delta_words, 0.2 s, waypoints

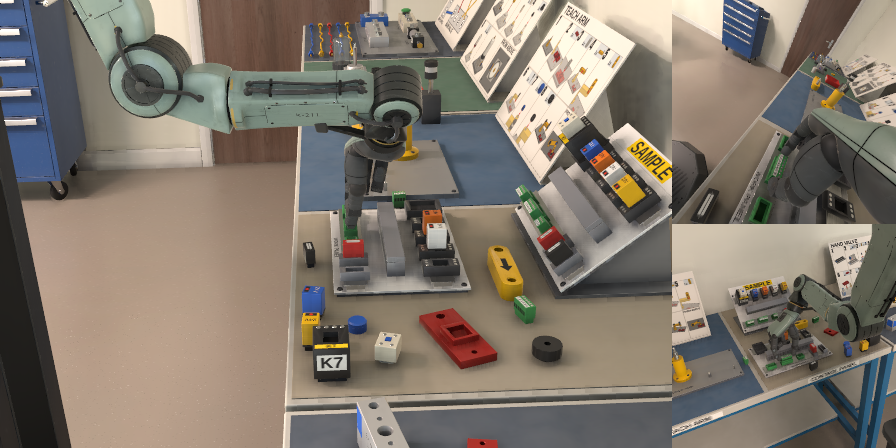R 11 549 1232, -19 98 -2, -2 1 100, 25, tips 20 26 148, 20 86 150, 8 54 76, -14 52 67. Base. Camera 595, -1 42 91, 100 3 0

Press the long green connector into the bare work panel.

R left 13 up 19 near 15 ccw 2 tipright 4 open 4t500496500i500503500m500500502r500499502 B500500500
